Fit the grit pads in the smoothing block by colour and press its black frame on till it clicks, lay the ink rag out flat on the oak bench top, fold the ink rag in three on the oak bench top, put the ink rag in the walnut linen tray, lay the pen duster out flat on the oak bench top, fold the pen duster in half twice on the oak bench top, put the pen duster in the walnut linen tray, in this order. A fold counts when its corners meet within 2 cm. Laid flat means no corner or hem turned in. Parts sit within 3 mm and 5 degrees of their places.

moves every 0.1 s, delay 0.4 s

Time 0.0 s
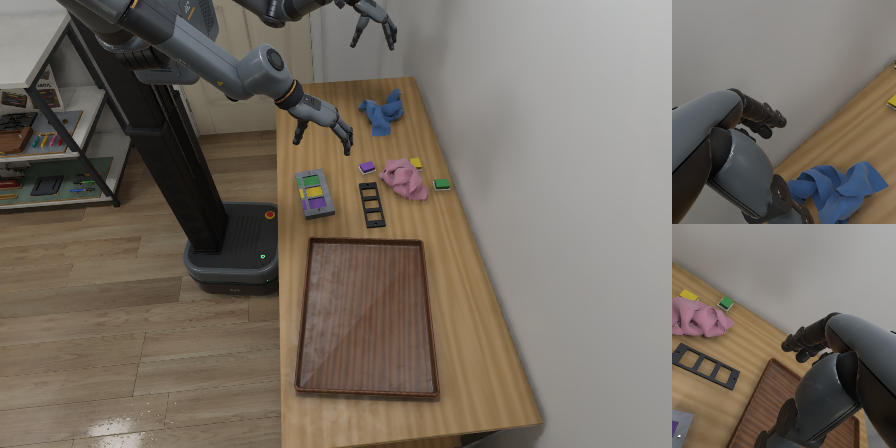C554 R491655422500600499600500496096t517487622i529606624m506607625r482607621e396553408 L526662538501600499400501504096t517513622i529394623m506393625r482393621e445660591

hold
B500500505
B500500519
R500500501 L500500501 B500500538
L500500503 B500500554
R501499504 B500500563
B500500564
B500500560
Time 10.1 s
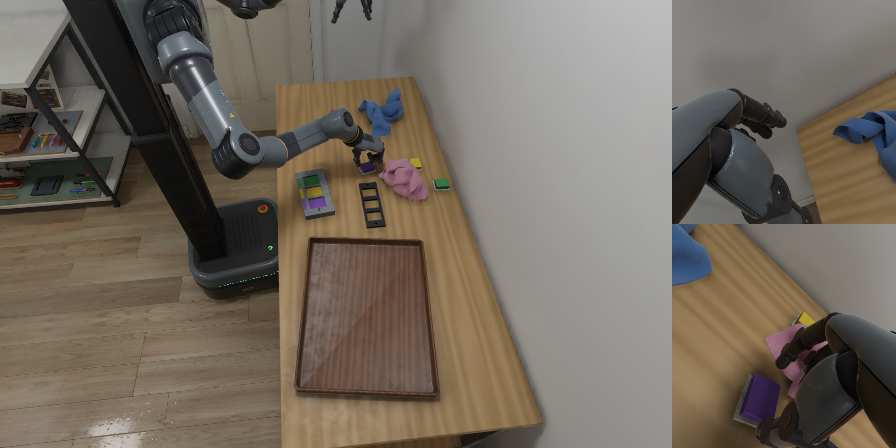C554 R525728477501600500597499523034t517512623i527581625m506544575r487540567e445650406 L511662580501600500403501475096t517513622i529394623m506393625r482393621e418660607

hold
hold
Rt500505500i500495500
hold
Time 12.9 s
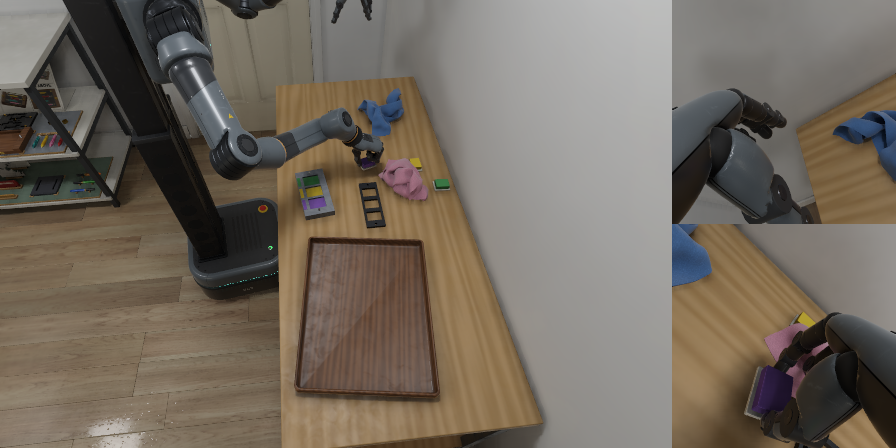C554 R525726477502600500597498524023t516519623i526573625m506545564r487542557e444650405 L511662580501600500403501475096t517513622i529394623m506393625r482393621e418660607

R475491477500503501500
R474492476499503501500
R474494476499503500500
R474496477500503500500
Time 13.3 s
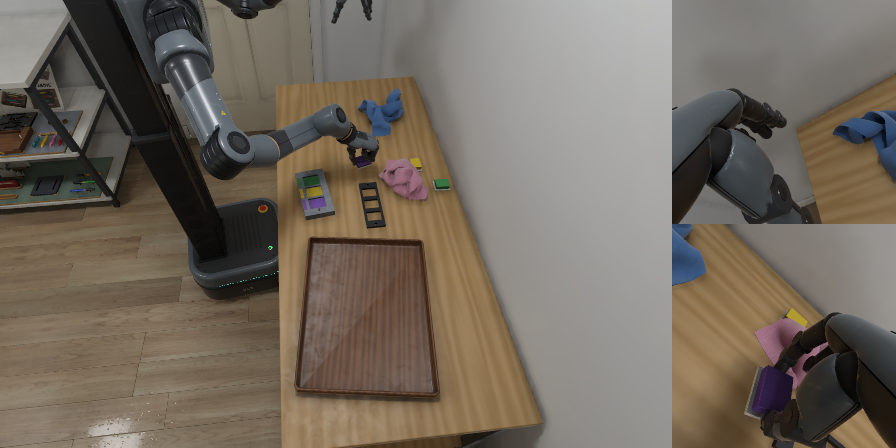C554 R519720472501600500598499521023t516519623i526573625m506545564r486542557e440643399 L511662580501600500403501475096t517513622i529394623m506393625r482393621e418660607

R475497479500503501500
R477497479500503501500e487472490
R478497479500503500500
R478498479500502500500
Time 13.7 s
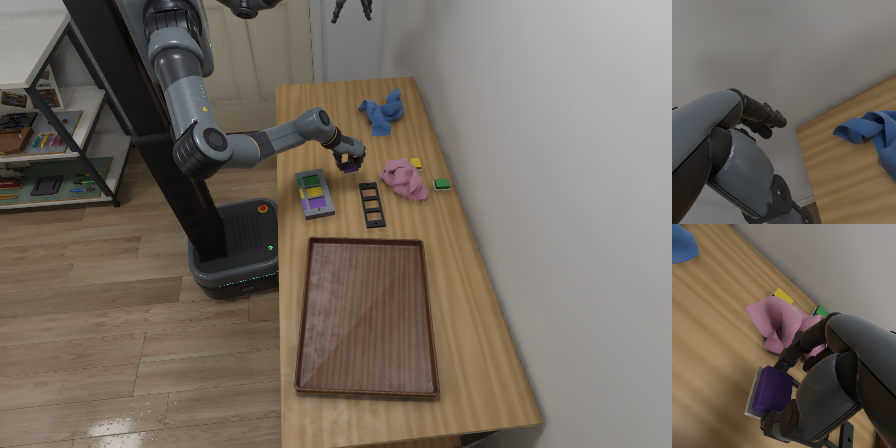C554 R508717461501600499599499517023t516519623i526573625m506545564r486542557e432634392 L511662580501600500403501475096t517513622i529394623m506393625r482393621e418660607

R478499480500502500500
R479499481500503500500
R482499483
R484499486500502499500
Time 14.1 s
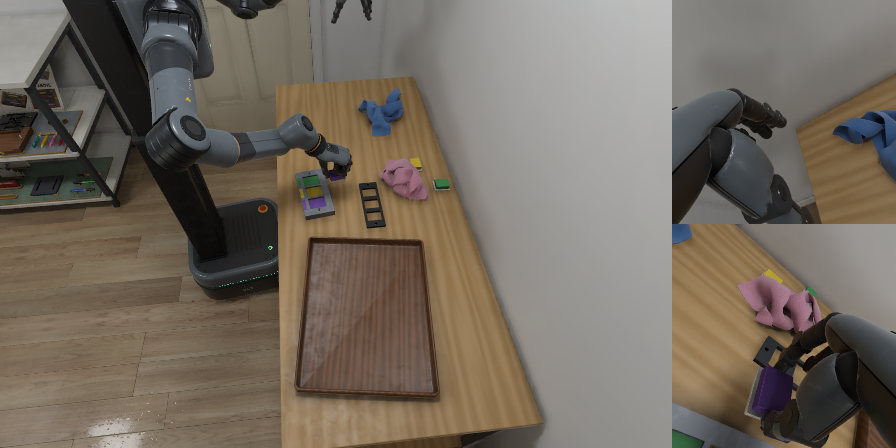C554 R498715452500600500599500512023t516519623i526573625m506545564r486542557e425622387 L511662580501600500403501475096t517513622i529394623m506393625r482393621e418660607

R487500488
R490500491500501500500
R493500493e500491501
R495500496
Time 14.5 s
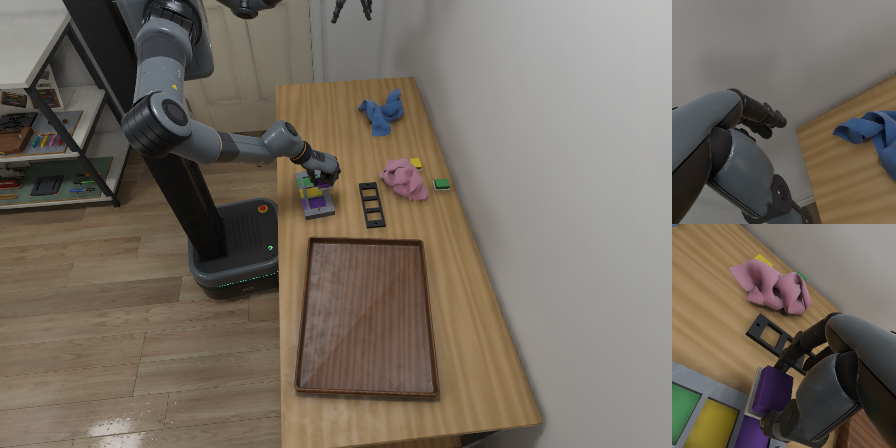C554 R490715443501600500600499509023t516519623i526573625m506545564r486542557e420612385 L511662580501600500403501475096t517513622i529394623m506393625r482393621e418660607

hold
hold
hold
R500504499
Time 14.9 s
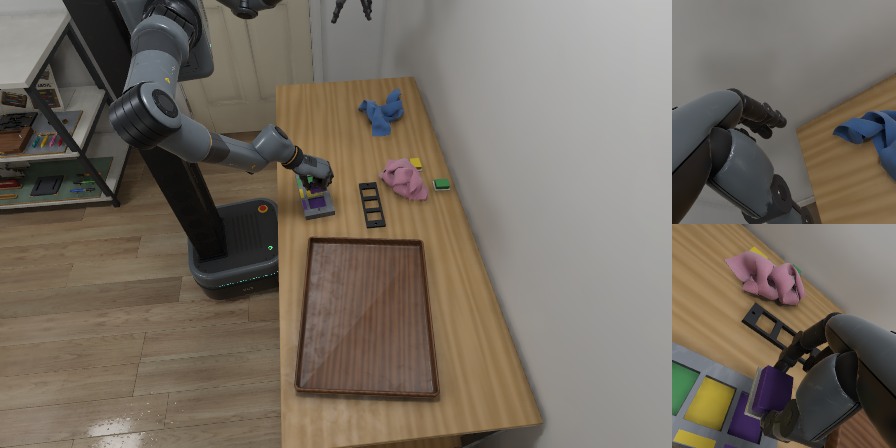C554 R485714439501600500600499507023t516519623i526573625m506545564r486542557e418607385 L511662580501600500403501475096t517513622i529394623m506393625r482393621e418660607

R500508498500501500500
R499513498
R499516498
R499518498501500500500
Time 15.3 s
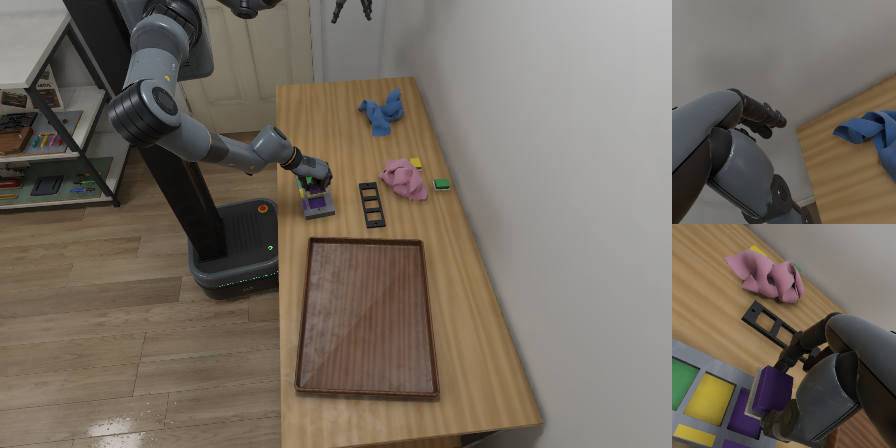C554 R484715439501600500600499507023t516519623i526573625m506545564r486542557e418606385 L511662580501600500403501475096t517513622i529394623m506393625r482393621e418660607

R499518499
R500515499
R500510499500501500500
R499505499
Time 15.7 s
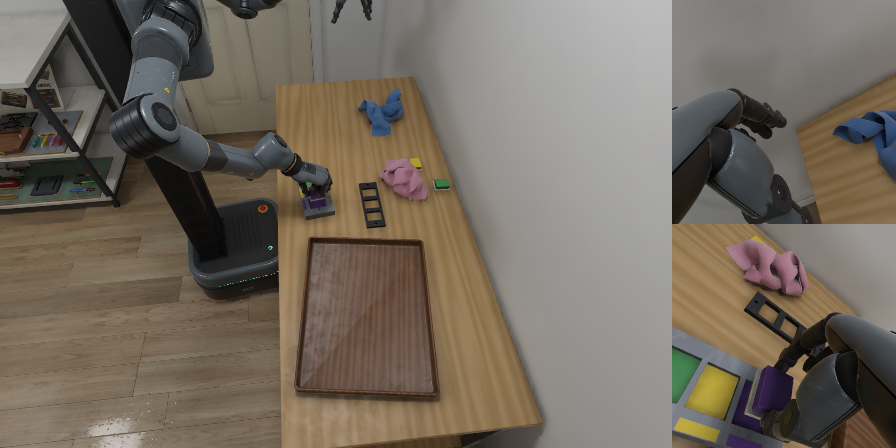C554 R484721438501600500600499506023t516519623i526573625m506545564r486542557e415613385 L511662580501600500403501475096t517513622i529394623m506393625r482393621e418660607

R500501500
hold
hold
R500500500
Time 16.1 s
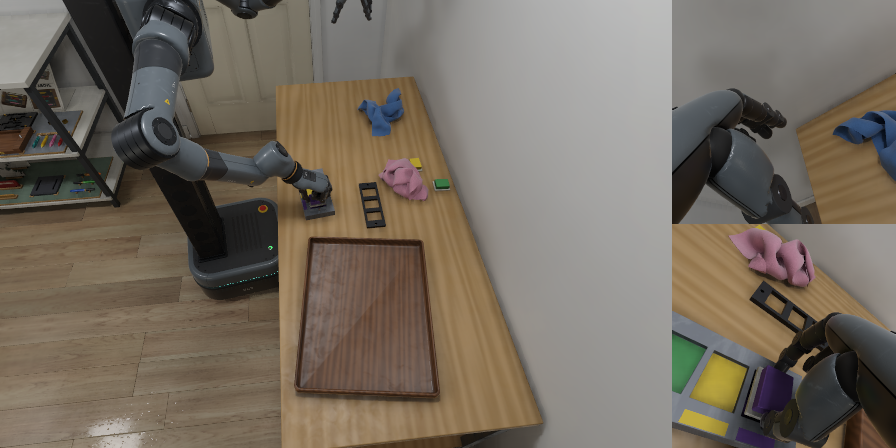C554 R484727437501600501600499506023t516519623i526573625m506545564r486542557e412621385 L511662580501600500403501475096t517513622i529394623m506393625r482393621e418660607

R500501500t504514498m500500499
R500503500
R500503500
R499503500
R499504500
hold
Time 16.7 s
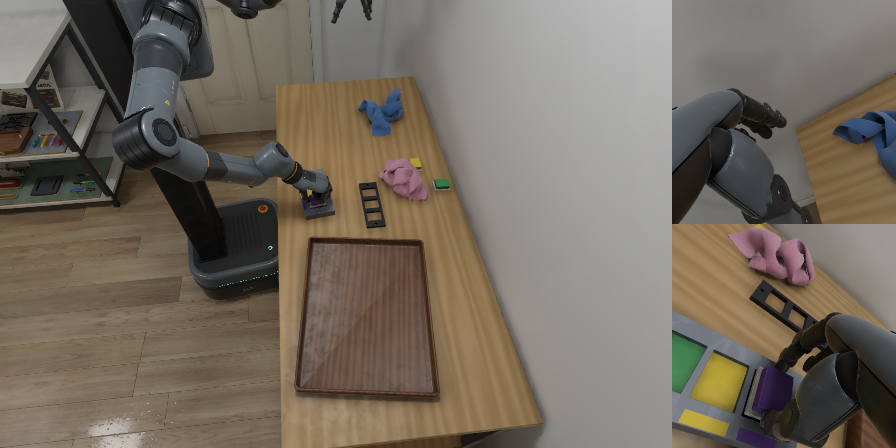C554 R484727437501600501600499505023t517519623i526573625m506545564r486542557e412622385 L511662580501600500403501475096t517513622i529394623m506393625r482393621e418660607

R500502500
hold
hold
R499501500500499500500t502513498
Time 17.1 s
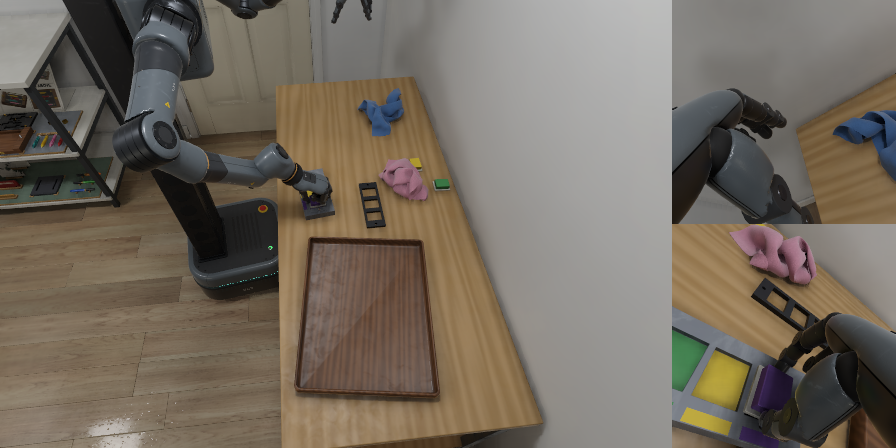C554 R484728437501600501600499505023t518519624i526573625m506545563r486542557e412623385 L511662580501600500403501475096t517513622i529394623m506393625r482393621e418660607

hold
R500500500500499500500
Re503497500
R499500500500499500500
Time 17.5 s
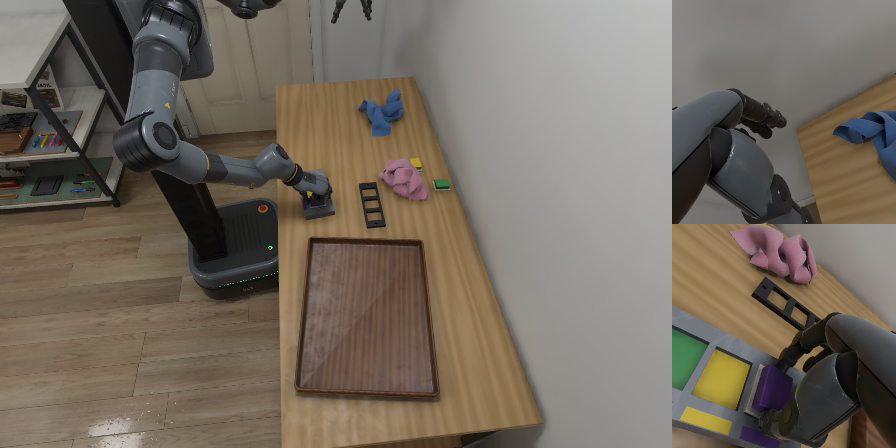C554 R484729437501600501600499505023t518519624i526573625m506545563r486542557e412624386 L511662580501600500403501475096t517513622i529394623m506393625r482393621e418660607

R500500499
hold
R500500498
hold
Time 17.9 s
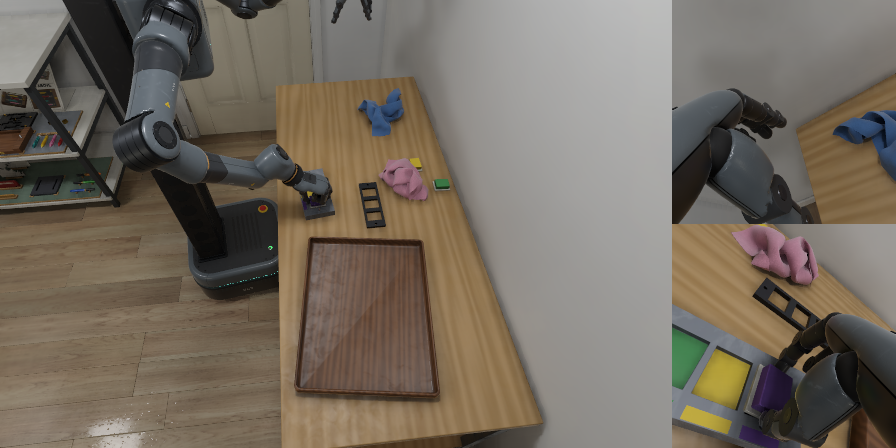C554 R484729437501600501600499507023t518519624i526573625m506545563r486542557e412623385 L511662580501600500403501475096t517513622i529394623m506393625r482393621e418660607

hold
hold
R500501500
Rt501513498
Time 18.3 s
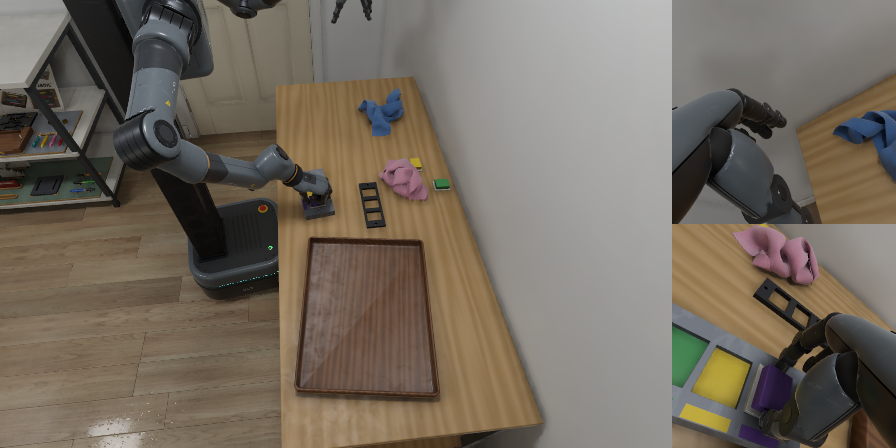C554 R484729437501600501600499507023t518519624i526573625m506545563r486542557e412622385 L511662580501600500403501475096t517513622i529394623m506393625r482393621e417660607

R500501500
R500502500
hold
hold
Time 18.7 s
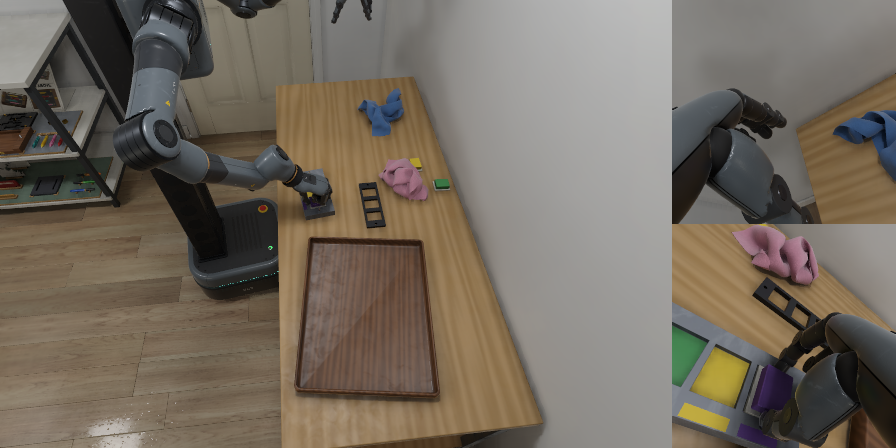C554 R484729437501600501600499508023t518519624i526573625m506545563r486542557e412622385 L511662580501600500403501475096t517513622i529394623m506393625r482393621e418660607

Rt501507499i500493499
Rt500499500i500499500
Ri500501500
Rt500498500i500501500
Rt500498500i500502500
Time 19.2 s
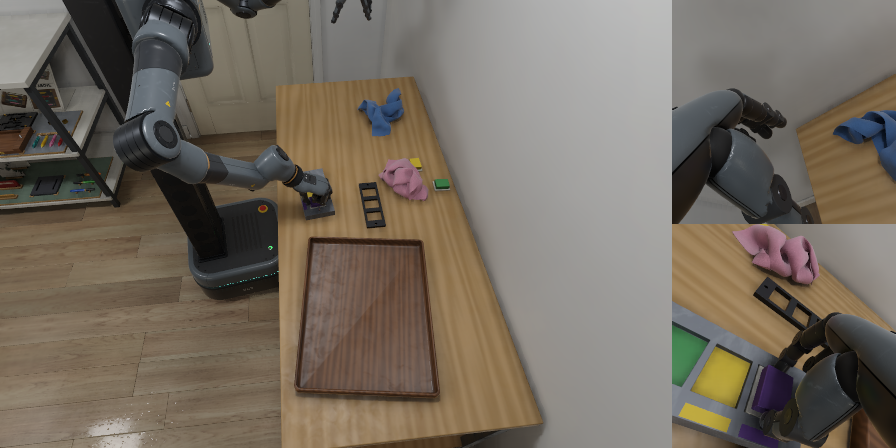C554 R484729437501600501600499507023t517519624i526573625m506545563r486542557e412623386 L511662580501600500403501475096t517513622i529394623m506393625r482393621e418660607

Rt500496500i500502500
Rt500491500i501508500m500499504r500499504
R499501500t500490500i501506500m500498507r500499505
Rt500490500m500498508r500499505
Rt500493500m500500506r500499505
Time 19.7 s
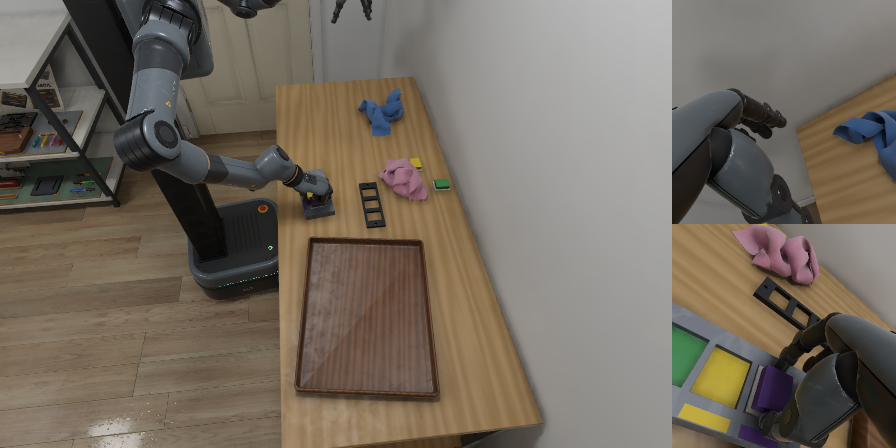C554 R484729437501600501600499507026t517518623i526575625m506545563r486542557e412623386 L511662580501600500403501475096t517513622i529394623m506393625r482393621e418660607

Rm500501505r500499505
hold
Rt500499500
Rm500500501
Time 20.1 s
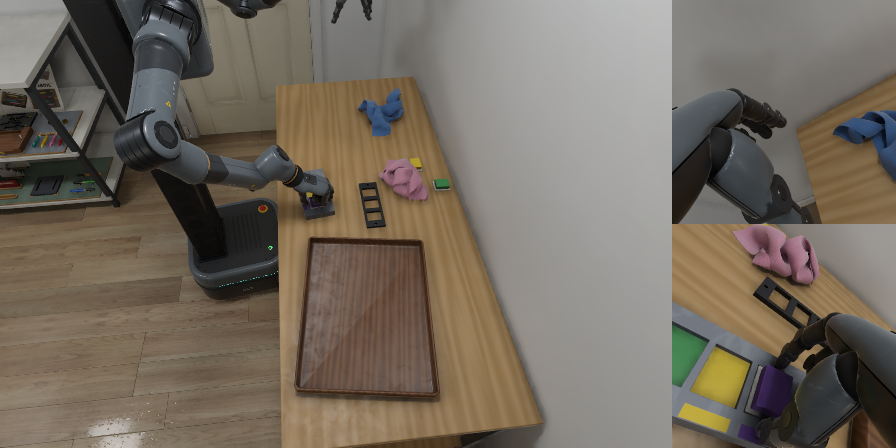C554 R484729437501600501600499507036t517510623i527582625m506543570r487541561e412623386 L511662580501600500403501475096t517513622i529394623m506393625r482393621e418660607

Rt500501500
hold
Rt499502500
R500499500
R500496500t500503500
R501492500
R501488500
